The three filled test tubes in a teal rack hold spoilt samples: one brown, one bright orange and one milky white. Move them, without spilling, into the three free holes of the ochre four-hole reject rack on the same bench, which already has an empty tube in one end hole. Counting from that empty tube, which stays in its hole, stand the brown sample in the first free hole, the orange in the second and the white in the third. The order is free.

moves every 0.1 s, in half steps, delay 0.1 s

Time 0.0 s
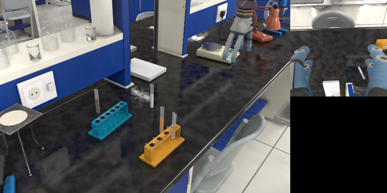C531 R597611522500600499435499424126t518426647i518574647m482574647r482426647e688524532

hold
B500503500
B500510500
B500520500
B500531500
B500542500
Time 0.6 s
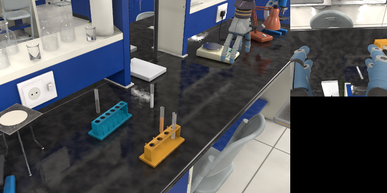C531 R595611519500600499435499424126t518426647i518574647m482574647r482426647e685524530

B500551501
B500558501
B500564501
B500569500
B500572500
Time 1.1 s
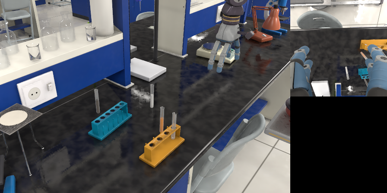C531 R576611497500600499435499424126t518426647i518574647m482574647r482426647e669524510

B500574500
B500574501
B500573501
B500569501
B500565500
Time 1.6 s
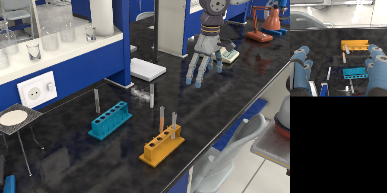C531 R554611471500600499435499424126t518426647i518574647m482574647r482426647e645524482

B500559500
B500552500
B500543501
B500533501
B500522500
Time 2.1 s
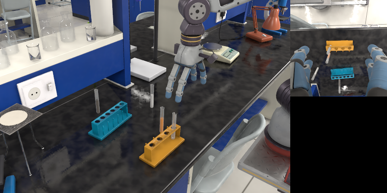C531 R536611449500600499435499424126t518426647i518574647m482574647r482426647e627524460

B500512500
hold
hold
hold
hold
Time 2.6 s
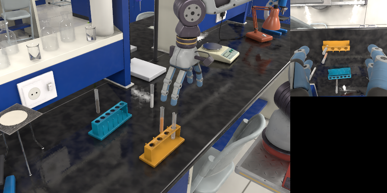C531 R532611444500600499435499424126t518426647i518574647m482574647r482426647e623524456

R499500503
R486502514t500504500i500496500m500496500r500504500
R470506530501500502500t500507500i500493500m500493500r500507500
R453510547503500503500t500510500i500491500m500491500r500509500
R441510560503500503500t500510500i500490500m500490500r500510500
R430514570503500503500t500508500i500490500m500490500r500510500
